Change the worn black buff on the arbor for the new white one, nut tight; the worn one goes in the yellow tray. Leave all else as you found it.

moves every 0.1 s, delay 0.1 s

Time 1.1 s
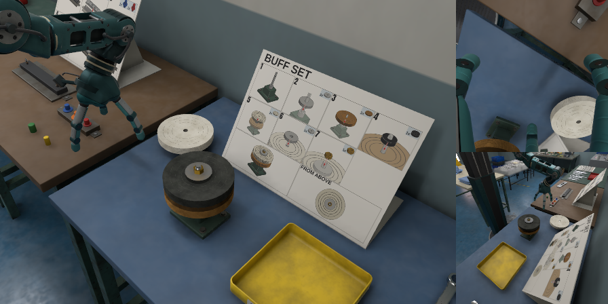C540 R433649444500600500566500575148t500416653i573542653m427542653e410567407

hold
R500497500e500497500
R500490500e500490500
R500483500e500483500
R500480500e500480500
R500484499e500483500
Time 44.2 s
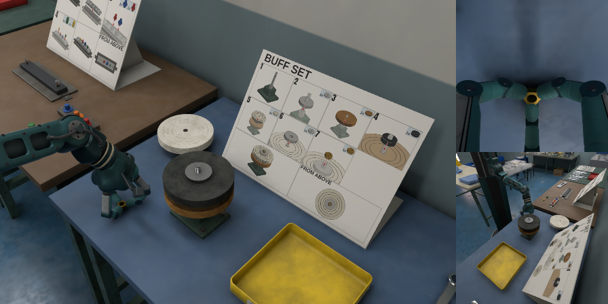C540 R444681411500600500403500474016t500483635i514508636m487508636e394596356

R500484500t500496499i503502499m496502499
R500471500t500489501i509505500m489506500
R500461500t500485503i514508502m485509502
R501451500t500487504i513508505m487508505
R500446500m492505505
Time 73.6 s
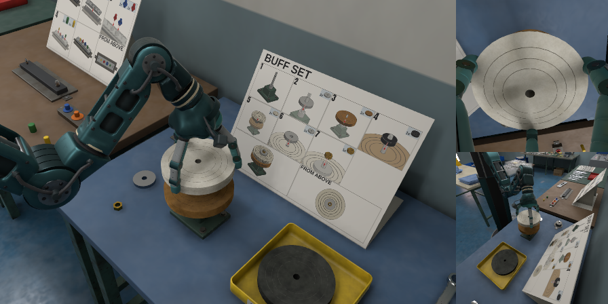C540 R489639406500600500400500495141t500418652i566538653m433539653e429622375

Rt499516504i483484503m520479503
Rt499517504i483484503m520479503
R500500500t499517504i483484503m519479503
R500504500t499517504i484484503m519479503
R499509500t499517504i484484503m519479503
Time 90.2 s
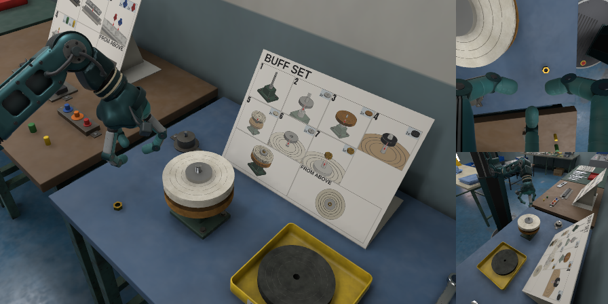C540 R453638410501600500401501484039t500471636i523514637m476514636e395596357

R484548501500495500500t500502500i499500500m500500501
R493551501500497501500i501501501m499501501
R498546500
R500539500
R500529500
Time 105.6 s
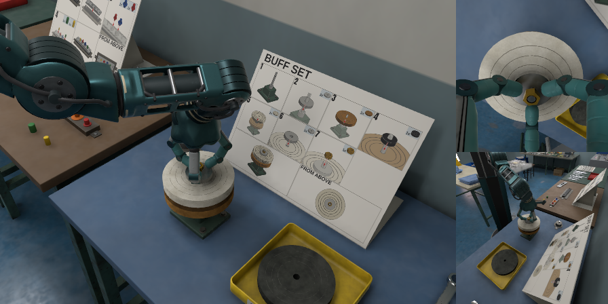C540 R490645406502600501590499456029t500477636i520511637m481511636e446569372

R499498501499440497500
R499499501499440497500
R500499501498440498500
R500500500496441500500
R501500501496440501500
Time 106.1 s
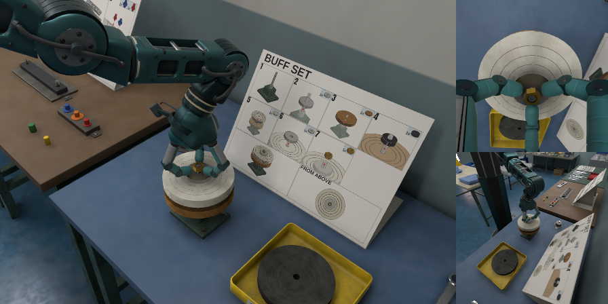C540 R490644406504600503582495557029t500477636i520511637m481511636e449560383

R501501501497440501500
R500501501497440501500
R499501500498441500500
R499501500499441499500
R499501500500440499500
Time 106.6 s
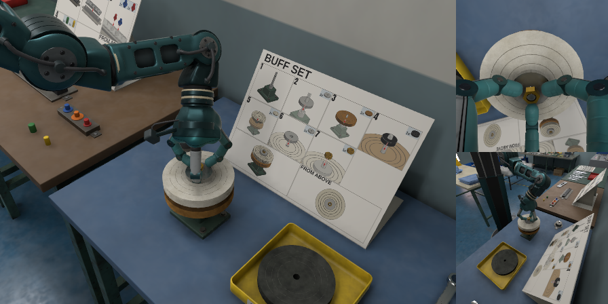C540 R490644406500600500491500600029t500477636i520511637m481511636e437571385

R500500500500440500500
R500500499500440500500
R500500499500451499500
R500500499500473499500
hold
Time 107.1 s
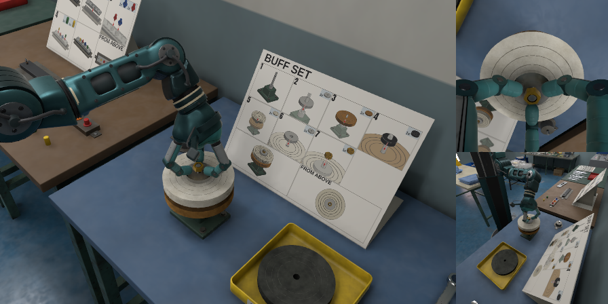C540 R490644406499600500411500545029t500477636i520511637m481511636e422585374

hold
hold
Rt500505500i496497500m504498500
R500500500500501500500
R500500500500502500500t500505500i496497500m504498500
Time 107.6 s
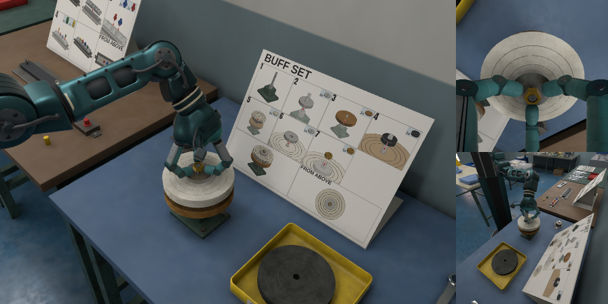C540 R490644406500600500408500538027t500478636i519511637m481511636e421586373

R500500500500504500500t500504500i495497500m504498500
R500500500500508499500t500503500m504498500
R500500501500516499500t500499500i499500500m504498500
R500501501501533500500t500502498i495497496m504498497
R500501501501549501500t500511492i485491488m514492489
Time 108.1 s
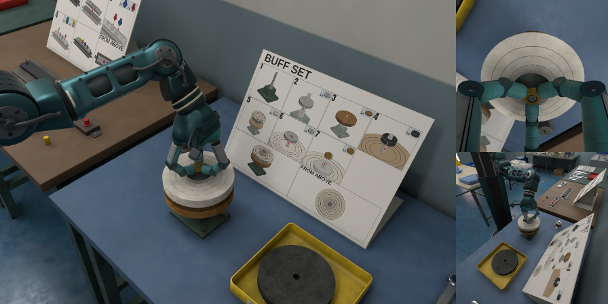C540 R490644406501600500411501546016t500484637i514508637m486508637e422585374

R500501500500558500500t500517487i478487479m520488481
R501500500500560500500t500519485i476486476m523487477
R500499500501560500500i476486478m522487479
R500498500501559500500t500518487i477486479
R500498500502559499500m522487480
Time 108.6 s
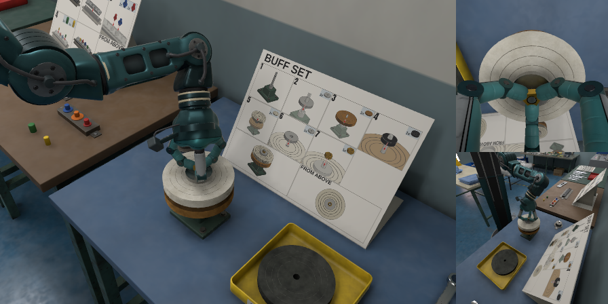C540 R490645406501600501492499600012t500485634i512507635m488507634e437572384

R500498500503560499500
R500498500504560499500
R500498500503559499500
R500499500502559501500
R500499501502559503500
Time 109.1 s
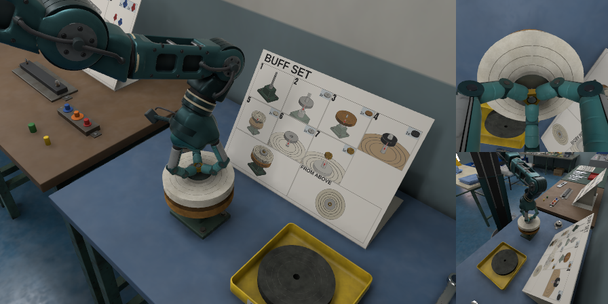C540 R490645406505600502583495555012t500485635i512507635m488507635e450560384

R500499501502560503500
R500499501501560503500
R500499501501559503500
R500499501501559502500
R500499501501560501500
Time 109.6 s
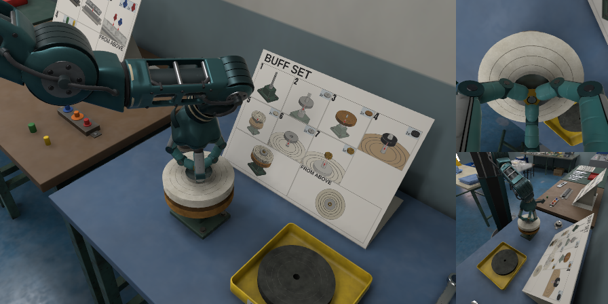C540 R490645406501600500589499455012t500486635i512507635m488507635e447569373

R500499500501560500500
R500499501500559500500
R500499501500560500500
R500499501500560500500
R500499501500559499500
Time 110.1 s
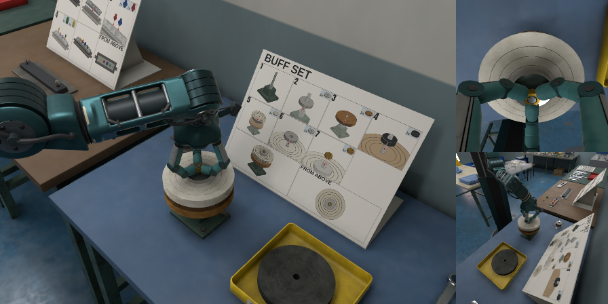C540 R490645406500600499504500400012t500486635i512507635m488507635e430584364

R500499501500557499500
R500499501500554499500
R500499501500537499500
R500499501500516499500
hold
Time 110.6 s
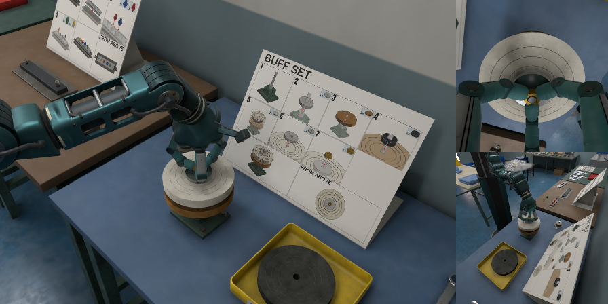C540 R490645406500600501422500437012t500486635i513507635m488507635e418590364

R500499501499500500500
hold
hold
Rt500515489i480487482m520488482
R500499501499499500500t500506496i490494494m509494494
R500499501499498500500t500499500i499500500m501500500
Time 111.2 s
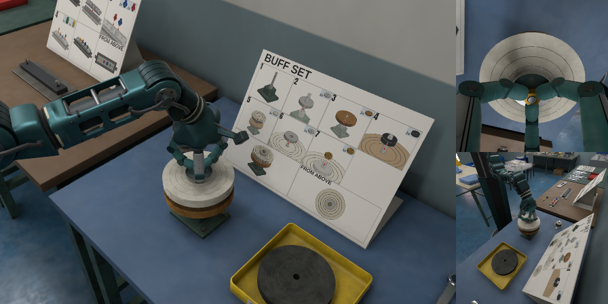C540 R490645406500600501420501440012t500486635i513507635m488507635e418590364

R500499501499496500500i500500499m499500500
R500500500499491500500t500498499i500500499
R500501500499483501500t500498499i500500499m499501499
R500501500499467501500t500496499i503501499m497502499
R500500500499453501500t500494500i505503499m494503500
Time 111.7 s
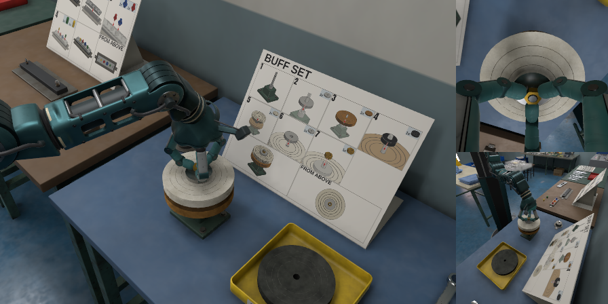C540 R490645406500600500432500426018t500483635i516509637m486508635e418590363

R501500499500444500500t500495501i505503499m495503501
R501500499500441500500i504502500
R501500500500440500500t500499501i501501501
R500500500500440501500t500500501
R500500500500440501500
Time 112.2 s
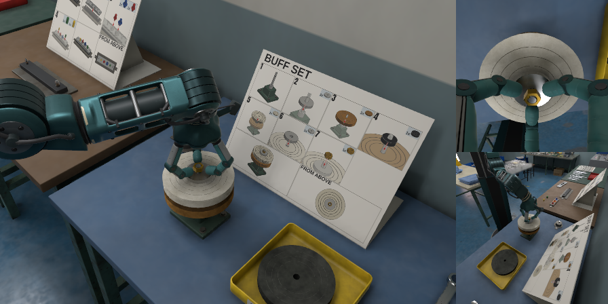C540 R490645406501600500526500403030t500477636i521512636m481511636e431584365

R500500500500440500500i499499500
R500499500500440499500
R500499500499441499500
R499499500499441498500
R499499501499440497500
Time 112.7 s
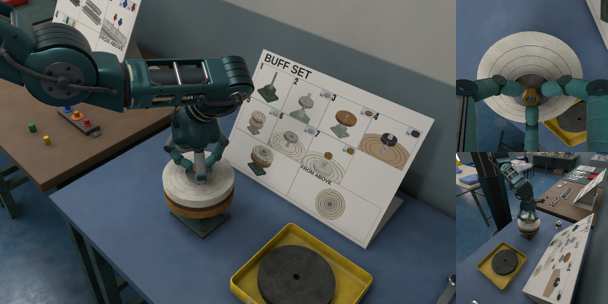C540 R490645406502600501597498475029t500477637i520511636m480511636e448567374

R499499500499440497500
R499499501498441497500
R499500501497441499500
R500500501496440501500
R501500501496440501500
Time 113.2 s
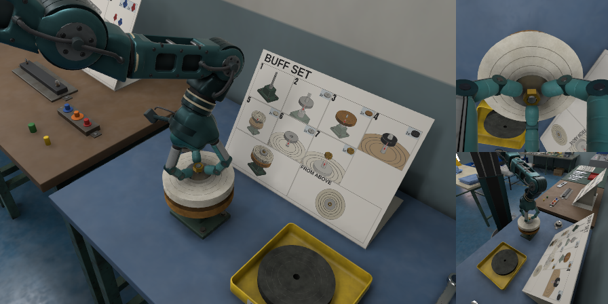C540 R490645406504600503576495565029t500477637i520511636m480511636e449560384

R500501500497441501500
R499501500498441500500
R500500500499440500500
R499501500499440500500
R499501499499441499500
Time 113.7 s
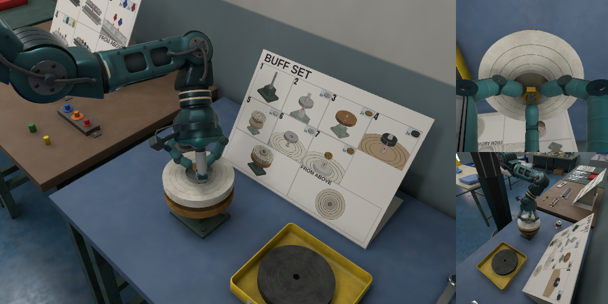C540 R490645406500600501470499595029t500477637i520511636m480511636e435573384

R499501500500441499500
R500500499500443499500
R501500499500461499500
R500500499
R500500500500497500500
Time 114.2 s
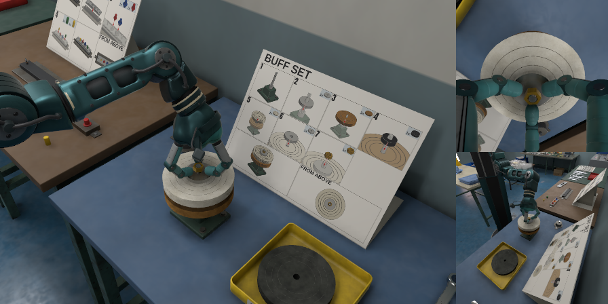C540 R490645406500600500408501539029t500477637i520511636m480511636e422586373

hold
hold
Rt500502500i498499500m501499500
R499500500501501500500t500505500i496498500m504498500
R499500500501502500500
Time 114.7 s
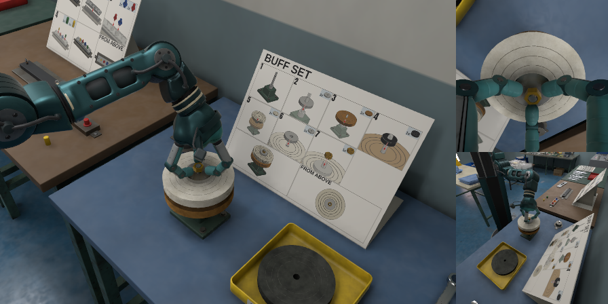C540 R490645406500600500408501538027t500478637i519511636m481511636e421586373

R499500500500504500500t500504500i496498500m504498500
R500500500500509500500t500504500i496498500m504498500
R500500500500516500500t500504500i496498500m504498500
R500500501500533501500t500498500i498499500m504498500
R500501501500549501500t500503497i495497496m504497497
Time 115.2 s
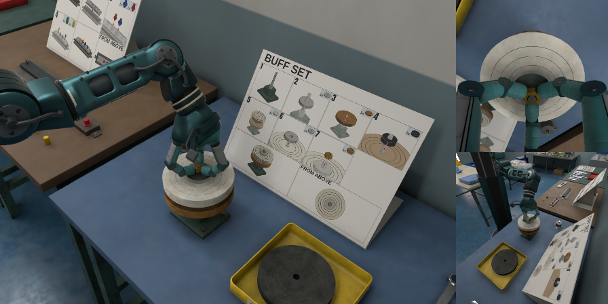C540 R490645406500600500416500555016t500484637i514508637m486508637e422585374

R500501501500557500500t500511492i485492488m514492489
R500500500500559500500t500519486i478487478m521488479
R500500500501560500500t500519485i476486477m523487477
R500499500501560500500t500518486i477487479m522487479
R500498500502560499500m522487480
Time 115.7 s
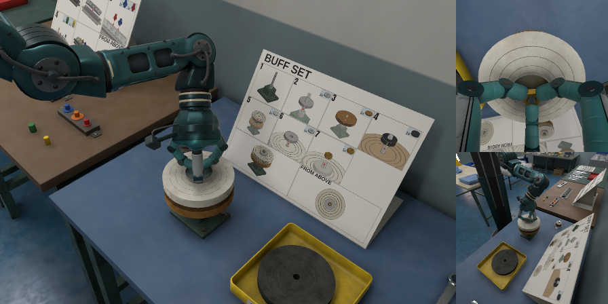C540 R490645406501600501503499600012t500485635i512507634m488507634e437572384

R500498500503560498500t500517487i478487480
R500498500503560499500
R500498500504559500500
R500498500503559501500
R500498500502559503500
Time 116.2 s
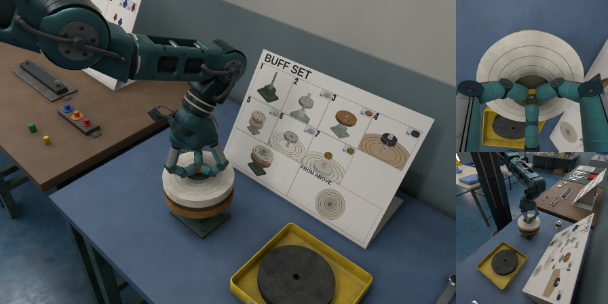C540 R490645406505600503588494546012t500486634i512507635m488507635e450559384

R500499501501560504500
R500499501501560504500
R500499500501560502500
R500499500501559501500
R500499501501559501500
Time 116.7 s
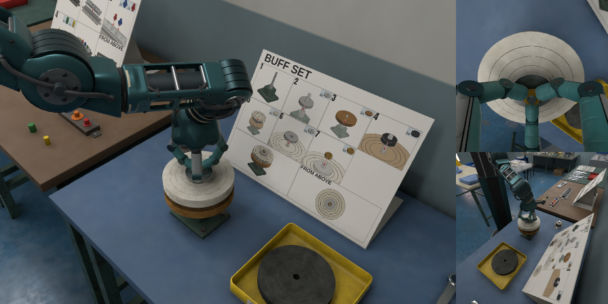C540 R490645406501600500584499445012t500485635i512507635m488507635e447569373

R500499500501559501500
R500499500500560500500
R500499500500560500500
R499499500500560500500
R499499500500559500500
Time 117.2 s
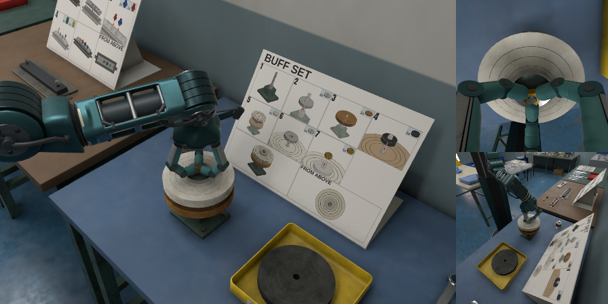C540 R490645406500600500493500400012t500485635i512507635m488507635e430584364

R499499500500557499500
R499499501500554499500
R500498501500537499500m522486478
R500498501500516499500
hold
